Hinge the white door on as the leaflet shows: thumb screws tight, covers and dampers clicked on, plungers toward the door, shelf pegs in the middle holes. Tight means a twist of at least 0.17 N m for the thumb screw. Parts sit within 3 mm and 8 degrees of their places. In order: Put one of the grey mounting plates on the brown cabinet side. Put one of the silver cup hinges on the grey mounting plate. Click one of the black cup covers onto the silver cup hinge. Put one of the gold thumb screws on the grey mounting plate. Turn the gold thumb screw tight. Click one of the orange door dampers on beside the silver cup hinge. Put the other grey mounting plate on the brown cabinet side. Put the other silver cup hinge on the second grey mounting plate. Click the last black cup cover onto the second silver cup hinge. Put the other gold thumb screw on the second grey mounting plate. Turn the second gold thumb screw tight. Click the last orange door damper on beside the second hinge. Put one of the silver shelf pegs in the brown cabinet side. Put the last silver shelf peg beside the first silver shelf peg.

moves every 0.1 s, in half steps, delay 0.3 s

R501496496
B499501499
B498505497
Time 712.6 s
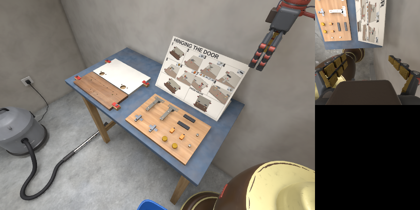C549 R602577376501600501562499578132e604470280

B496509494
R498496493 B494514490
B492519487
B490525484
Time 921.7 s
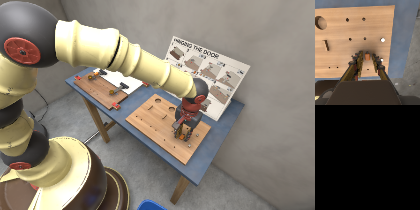C549 R534651337501600499579498438030e445533318

hold
hold
hold
hold
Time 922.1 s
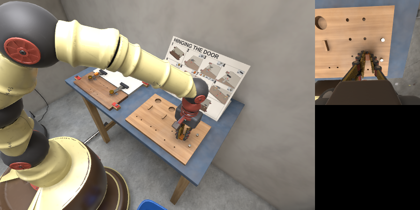C549 R534651337501600499579498438016e445533318

R498494499
R498490499
R498484499
R496480499
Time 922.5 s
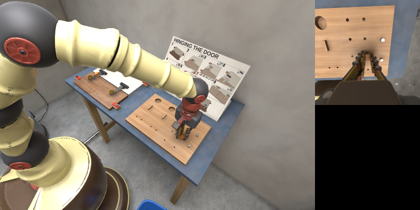C549 R534651337501600499579498438015e445533318

R496478499
R498480499
R499486502
hold
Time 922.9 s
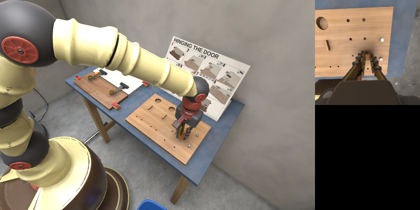C549 R534649337501600499579498438015e444532318

hold
R496496499
hold
hold
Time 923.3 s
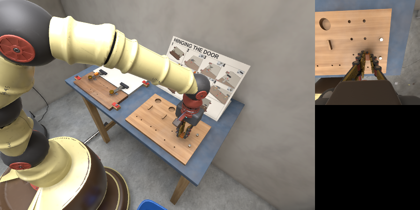C549 R534647337501600499579498438015e443532318

hold
R492486504
R487476508
R473472521
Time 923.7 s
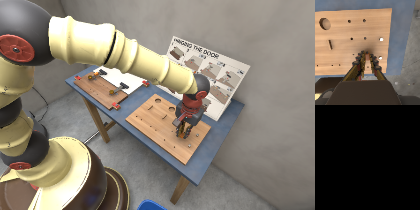C549 R534647337501600499579498438015e443532318

R458478535
R443484549
R431490560
R422494568
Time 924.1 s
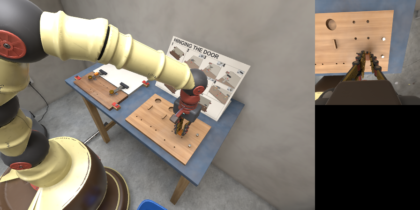C549 R530644339502600499579498438015e440530318

R416496572
R413496576
R413496577
R411496577
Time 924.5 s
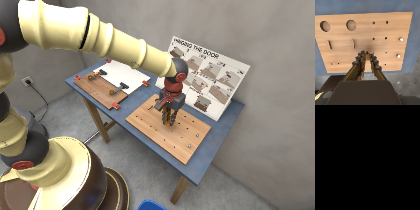C549 R517642352502600498579497438015e431527321

R411498575
R413498576
R413498576
R416496574
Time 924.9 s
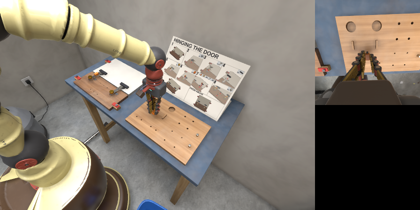C549 R499642368502600498579497438015e421524323

R414496574
R416496574
R416498574
R416498574
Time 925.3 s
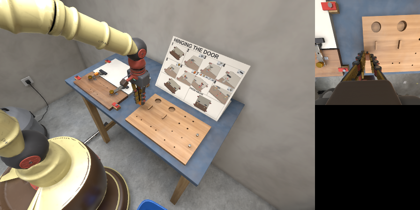C549 R482642383502600498579497438015e414523325

R416498574
R422500570
R428502563
R442504551
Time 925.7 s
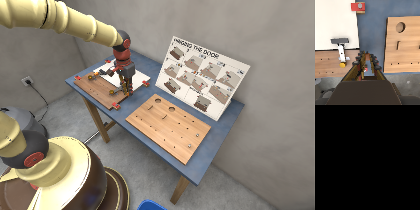C549 R465642398502600498579497438015e409523328

R454508540
R469512526
R481514515
hold
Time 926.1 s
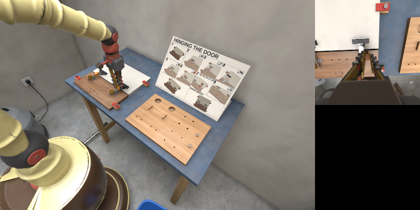C549 R451643410502600498579497438015e407523332

hold
R501496498502500501500
hold
hold
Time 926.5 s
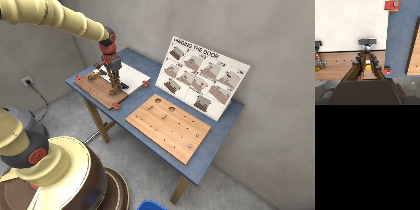C549 R447646414502600499579498438015e407524335

hold
R501496496
R504496495
hold
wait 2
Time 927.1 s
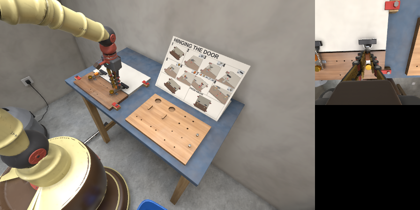C549 R447646414501600499579498438015e407524335

hold
R499500497
hold
R499502497
R501502496
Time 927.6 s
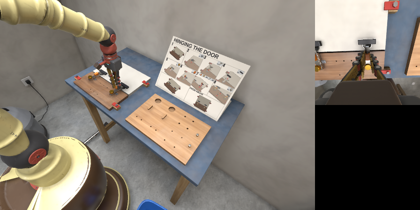C549 R448646413501600499579498438015e407524335

R501504496
R501504496
R499504497
R499506497
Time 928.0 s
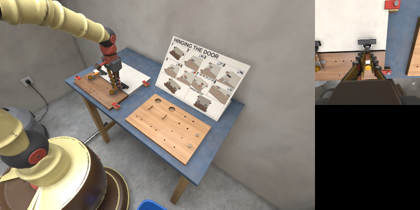C549 R448647413501600499579498438015e407524335

R499508497
R499512497
R501498498500500500500
hold
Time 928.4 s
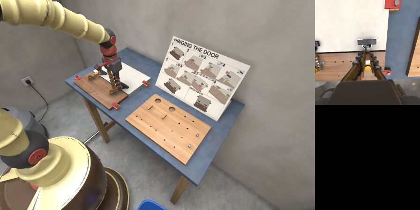C549 R448647413502600499579498438015e407525336

hold
hold
hold
hold
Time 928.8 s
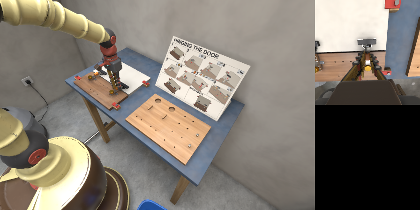C549 R448647413502600499579498438015e407525336

R499494497
R499492497
hold
hold
R499496496
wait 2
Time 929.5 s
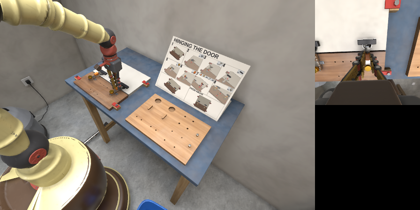C549 R448647413502600499579498438015e407525335

hold
R499496497500500500515
R499496497500500500512
hold
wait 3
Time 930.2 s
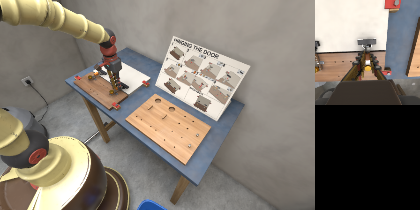C549 R448647413502600499579498438016e407525335

R501492496
R501478496
R509468492
R527466479
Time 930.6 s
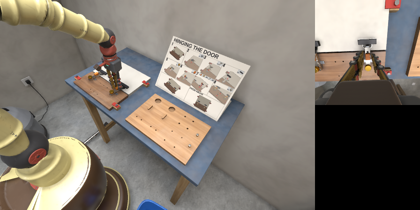C549 R448647413502600499579498438027e407525335

R547476464500502500503
R566484450
R579492441500500500500
R589494436
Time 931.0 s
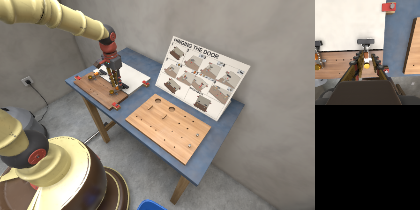C549 R450643412502600499579498438027e407523333

R592498433500500500503
R593498431498500499496
R594498429
R596494429499500497500
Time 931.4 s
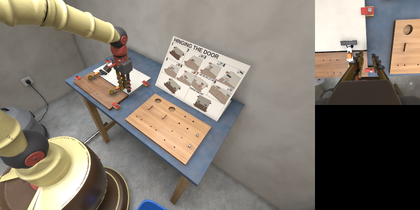C549 R465641401501600500578499438030e410523329

R596494427
R596496427
R597498430
R597498432
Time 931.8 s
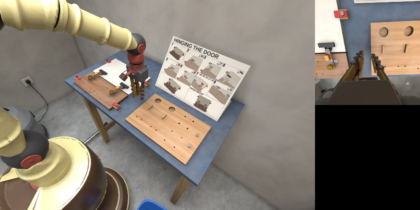C549 R484641387500600500578500438026e416524327

R597496432
R596496429
R596496429
R595498431
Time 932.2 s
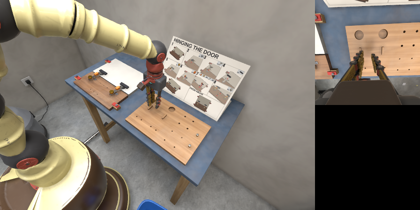C549 R503641374500600500578500438026e425525326

R593498431
R592498433
R592498435
R586500439
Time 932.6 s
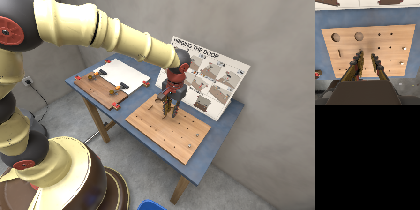C549 R523640360500600500578500438026e436529324

R578504447
R562508457
R544514468
R523518480
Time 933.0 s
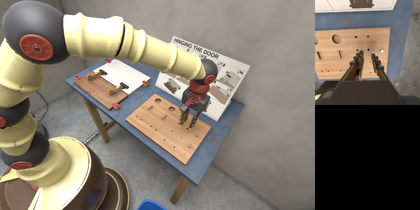C549 R542641346500600500578500438026e448534322

R509516490
hold
hold
hold
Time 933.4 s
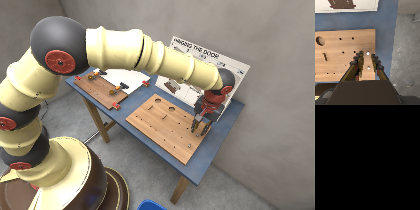C549 R552644339501600500578499438026e456539320

hold
hold
R496496501
hold
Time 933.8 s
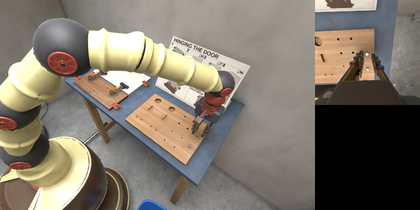C549 R552645339501600499578499438026e457540320

R496496501
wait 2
R497506501
R497514501
R497520501
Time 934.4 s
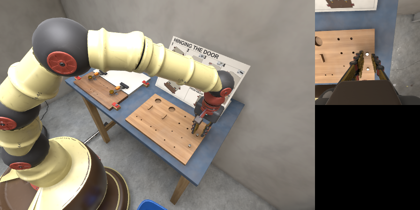C549 R552645339501600499578499438026e457539320

R499518502
R497516501
R496512499
hold
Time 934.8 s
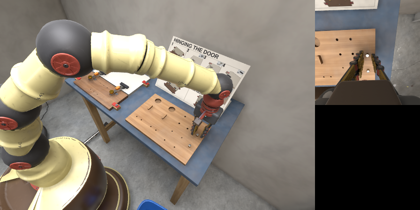C549 R552649340501600499578499438026e458540320

hold
hold
R497498501500500500474
hold
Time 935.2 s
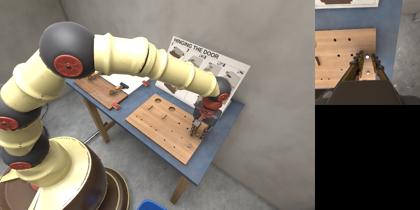C549 R552651339501600499578499438026e458541321

hold
hold
hold
hold
hold
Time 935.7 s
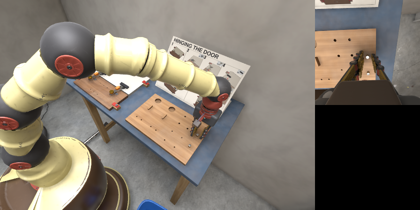C549 R552652340501600499578499438025e459541321

hold
hold
hold
R498492499
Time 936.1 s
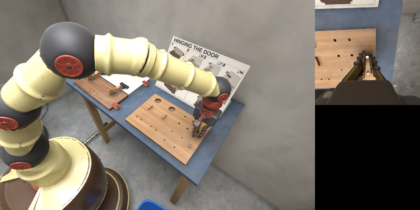C549 R552652340501600499578499438010e459541321

R498488499
R498480499
R496474499
R496472499
